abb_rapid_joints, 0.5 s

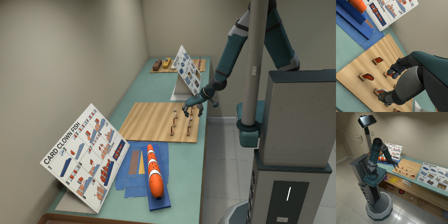R joints -73 18 142 -23 -20, 179 412 949, 24 6 -97, 1 100 7, 45, tips 15 16 125, 24 77 126, 7 77 126. Torso joints 673. Base. Camera -902 315 1637, 83 18 -52, 15 -98 -9
MoveAbsJ [-73.5,18.2,141.8,-22.7,-20.3], vmax, fine, tool0;
g_MoveTo 45.2;
Set_thumb [15.2,16.4,124.9];
Set_index [24.1,76.7,125.7];
Set_middle [6.7,76.6,125.6];
Set_torso [672.9];
Set_base [0.0,0.0,0.0];

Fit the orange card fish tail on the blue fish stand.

MoveAbsJ [-73.6,18.1,141.9,-22.7,-20.2], vmax, fine, tool0;
g_MoveTo 45.1;
Set_thumb [15.2,16.6,124.9];
Set_middle [6.7,76.5,125.6];
Set_base [147.6,-0.7,-0.4];
